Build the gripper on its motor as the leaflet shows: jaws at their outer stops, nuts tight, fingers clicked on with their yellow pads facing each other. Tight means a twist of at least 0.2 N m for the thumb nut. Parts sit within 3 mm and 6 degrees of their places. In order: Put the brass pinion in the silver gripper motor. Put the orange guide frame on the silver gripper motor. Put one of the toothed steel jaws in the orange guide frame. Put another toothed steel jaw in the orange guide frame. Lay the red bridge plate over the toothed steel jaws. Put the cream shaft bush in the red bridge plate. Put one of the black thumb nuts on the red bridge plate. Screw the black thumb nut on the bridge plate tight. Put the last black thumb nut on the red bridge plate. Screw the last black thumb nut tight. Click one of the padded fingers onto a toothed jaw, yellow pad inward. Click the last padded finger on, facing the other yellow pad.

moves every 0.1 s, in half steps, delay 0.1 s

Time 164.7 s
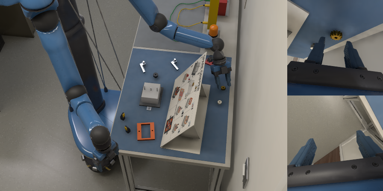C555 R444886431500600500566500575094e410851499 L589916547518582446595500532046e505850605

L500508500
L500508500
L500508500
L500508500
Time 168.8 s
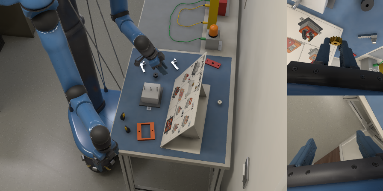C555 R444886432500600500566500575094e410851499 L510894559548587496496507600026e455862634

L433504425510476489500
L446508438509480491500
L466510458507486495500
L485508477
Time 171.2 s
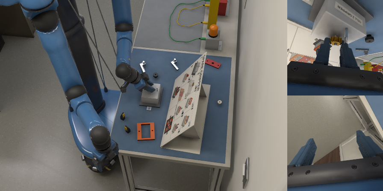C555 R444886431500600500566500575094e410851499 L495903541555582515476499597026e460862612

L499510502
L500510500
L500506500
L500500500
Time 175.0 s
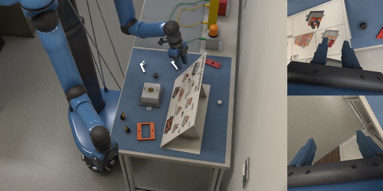C555 R444885431500600500566500575094e410850499 L534880556523595479566500575033e467862615

R499452502e501458498 L497452501e503460499
R499448502e501458498 L497448501e504458497
R500452500e501458498 L500454500e504458497
R500460500e500460500 L502460501e500460500
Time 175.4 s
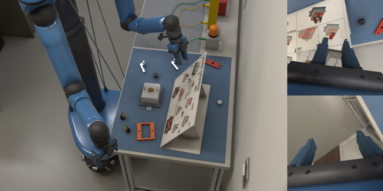C555 R444875431500600500566500575094e410842499 L534870556523595479566500575033e468854614

R500462500e500460500 L502460501e500460500
R500464500e500460500 L500464500e499460502
R500472500e498462504 L498474499e495460504
hold
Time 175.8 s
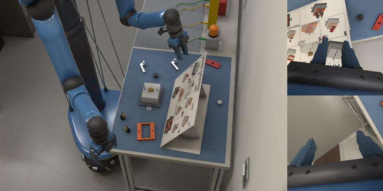C555 R444867431500600500566500575094e410833499 L534861556523595479566500575033e468845614

L499498502
hold
hold
hold
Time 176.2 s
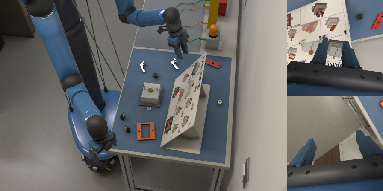C555 R444865432500600500566500575094e410830499 L534860556523595479566500575033e467842615

R507508513498504499500 L489508508504512500500
R517520529496510498500 L477518518508524497500
R530536547496516498500 L462532530513540496500
R540550559497520496500 L451542538518554496500
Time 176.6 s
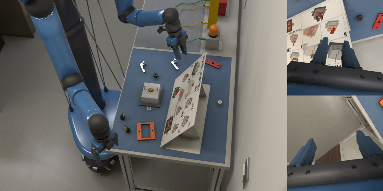C555 R446868434500600499569501573094e409832502 L532862558522595480572497569033e465842617

R546558564499522497500 L449546541518558496500
R550560564501524498500 L448546540517558498500
R553560563501526498500 L448548540517560498500
R554558562501526498500 L448548540517560498500
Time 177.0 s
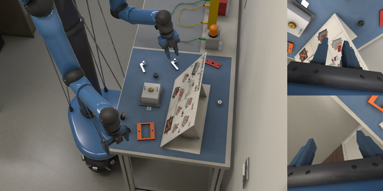C555 R456880448501600498580500560094e409836512 L521872567517597485594488532033e455842626

R554558562503526499500 L448548540516560499500
R553558563504526497500 L448548540515562501500
R552556565504528497500 L447548542513562500500
R552556565504528500500 L447548542512560502500
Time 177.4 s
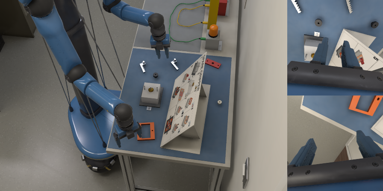C555 R468893461502600499590499543094e411837519 L509883576512599490598486484033e445840636

R550556564504530502500 L448550540512560502500
R549554566502532501500 L449550539510562503500
R544556568502532501500 L448552540510562503500
R536554566500532500500 L447554542509560505500
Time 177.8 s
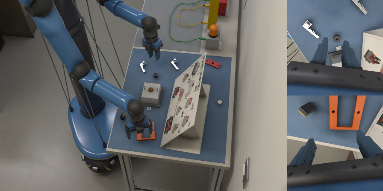C555 R479906476500600501598500521094e415837522 L497894585507600494580491440033e437836644

R520546549498524499500 L445558541509560505500
R509536527498512499500 L449558539508560506500
R502518510 L463552528504544505500
R501504503500502500500 L478542516502526501500
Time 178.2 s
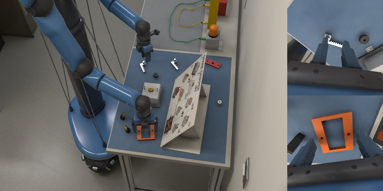C555 R485917487500600500600500503094e417837524 L486907594501600499544499410033e432832652

L490524506502512501500
hold
hold
hold
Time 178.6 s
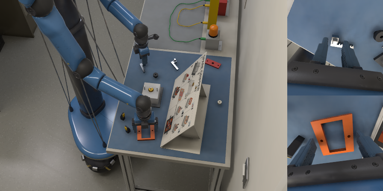C555 R485917487500600500600500502094e418837524 L483913596500600500533500406033e432832653

R498500499
R498504499
R500508500501498498500
R500508500
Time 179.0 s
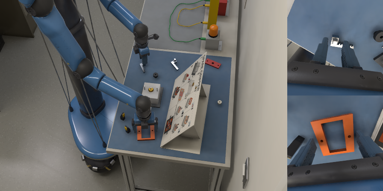C555 R485918487500600500600500502094e418837524 L483913596500600500533500406033e432832653

R500508500
R500508500
R500508500
R500508500
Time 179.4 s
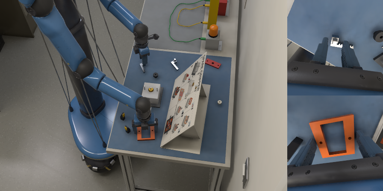C555 R485920487500600500600500503094e418836524 L483913596500600500533500406033e432832653

R500508500
R500506500
hold
hold
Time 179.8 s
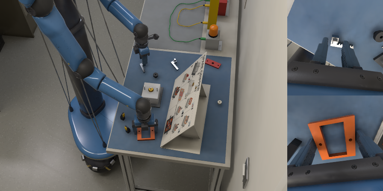C555 R485921487500600500600500503094e418836524 L483913596500600500533500406033e432832653

R500498500500500500460
R500498500500500500460
R500500500500500500460
hold
R500500500500500500460
R500500500500500500490
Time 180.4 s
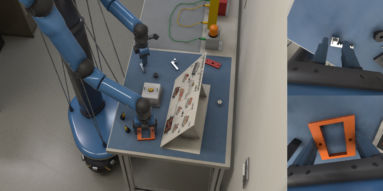C555 R485921487500600500600500503086e419836524 L483913596500600500533500406033e432832653

R500500500500500500490
R500500500500500500490
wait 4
R499480502
R501458507500502500500
R504436527500504500500
R506422550500506500500
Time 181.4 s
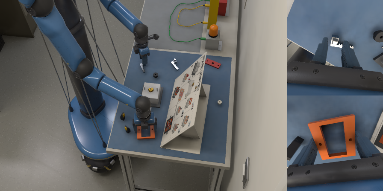C555 R485917487501600500600499502086e417837525 L483913596500600500533500406033e432832653

R508428572500508500500
R511444587501508503500
R514456595501510503500
R517462599502512501500
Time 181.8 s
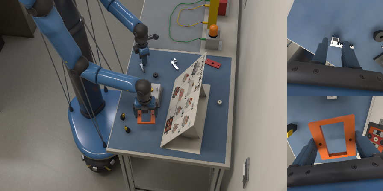C555 R487902502500600500600500497086e412839531 L483913596500600500533500406033e432832653

R516470600502512501500
R515476602502510501500
R514484604500510500500
R514494599501512498500
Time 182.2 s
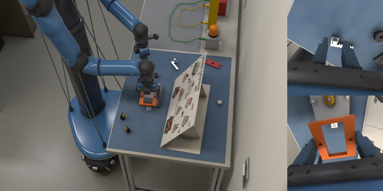C555 R490895524500600500599500488086e411840536 L483913596500600500533500406033e432832653

R510508573503508499500
R506520541502504501500
R504516518
hold
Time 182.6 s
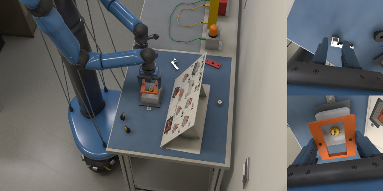C555 R492897540500600500598500482086e412840540 L483913596500600500533500406033e432832653

hold
hold
hold
R500502500
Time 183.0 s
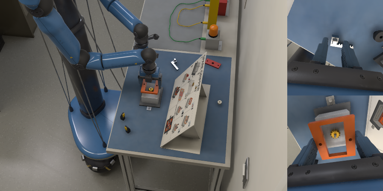C555 R492897540500600500598500482086e413839540 L483913596500600500533500406033e432832653

R498504499501500498500
R499506497
R500508500
R500508500
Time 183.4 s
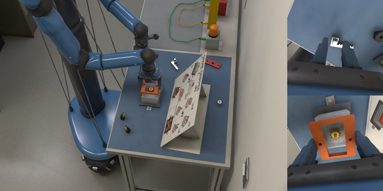C555 R492898540500600501598500482086e412840540 L483913596500600500533500406033e432832653

R500508500
R500508500
R500508500
R500508500
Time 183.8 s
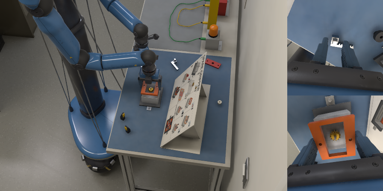C555 R492901540500600501598500482086e412840540 L483913596500600500533500406033e432832653

R500508500
R500508500
R499508502
R499510502
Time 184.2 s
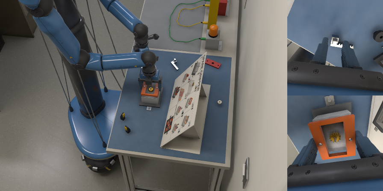C555 R492903540500600501598500482086e412840540 L483913596500600500533500406033e432832653

R498510499
R500508500
R500508500
R500508500
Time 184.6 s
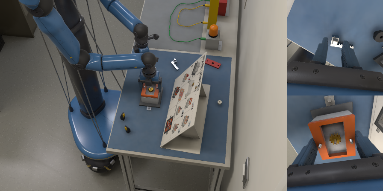C555 R492905540500600501598500482086e412840540 L483913596500600500533500406033e432832653

R500508500
hold
hold
R500498500
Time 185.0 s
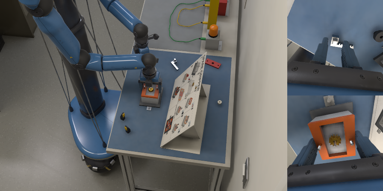C555 R493906540501600500598499482086e413839540 L483913596500600500533500406033e432832653

hold
hold
hold
R500500500500500500510
L498504499
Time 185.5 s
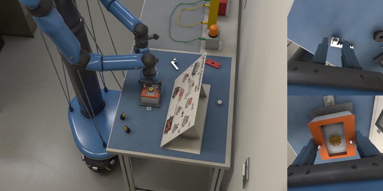C555 R493906540500600501598500482086e413839540 L483913596500600500533500406033e432832653

L498508499
L501510498
L503510499
L500510500
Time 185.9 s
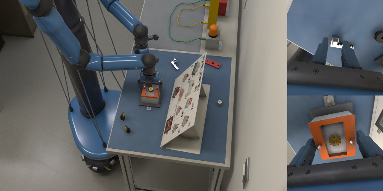C555 R493906540500600500598500482094e413839540 L483914596500600500533500406033e432832653

L500510500
L500510500
L500510500
hold
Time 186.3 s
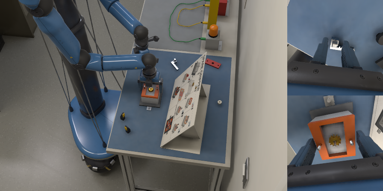C555 R493906540500600501598500482094e413839540 L483917596500600500533500406033e433832652

hold
L500500500500500500467
hold
hold
hold
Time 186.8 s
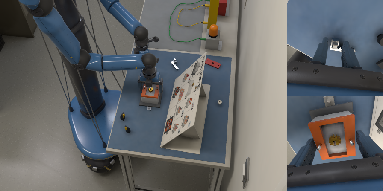C555 R493906540500600501598500482094e413839540 L483918596500600500533500406033e433833652

hold
hold
hold
hold
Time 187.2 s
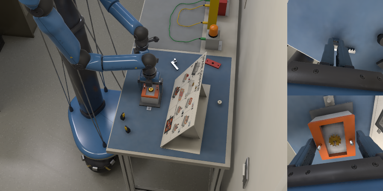C555 R493906540500600501598500482094e413839540 L483918596500600500533500406011e433833652

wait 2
R500482500
R497464501 L500496500
R489452499 L500482496498496499500
R477448497500502500460 L501466489498488499500
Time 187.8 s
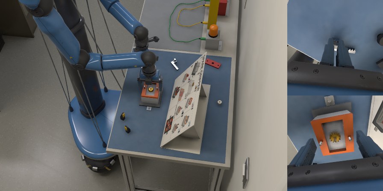C555 R492901540501600501598500482094e412840540 L483917596500600500534500406011e433833652

R446458490500506500460 L502458474500470500500
R413474485499508502460 L505458460500450500500
R396490480499510502500 L505464451499442502500
R390502477499512502460 L506470449499442502500
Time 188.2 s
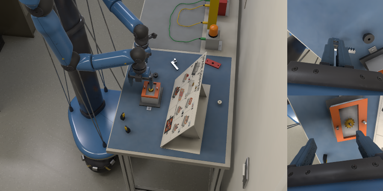C555 R478893538501600500598499478085e401842540 L484908589501600500558499419011e436833653

R389508479499512502461 L506474449500442500500
R391510480500512500500 L505476451500440500500
R393510481500510500500 L507478452500440500500
R397510481499510502500 L507480452499440502500
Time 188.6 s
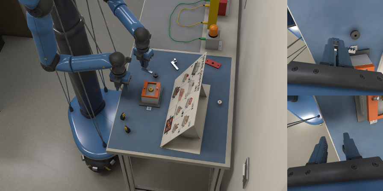C555 R454895533501600500595499469039e377842541 L485903578501600500588499453011e445837648

R418510485499508502500 L508480450499440502500
R442508490499506502500 L508482450500442500500
R473504495 L507482452500442500500
R494500499 L507482452500440500500
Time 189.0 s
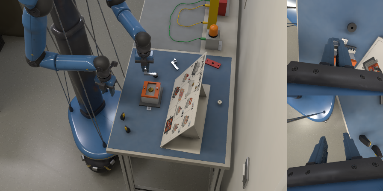C555 R438896530500600500593500464039e360838545 L487899567501600500600499496011e451840640

R500500500 L508484450500440500500
L508484450499442502500
L505482451497442501500
L505484451498440499500
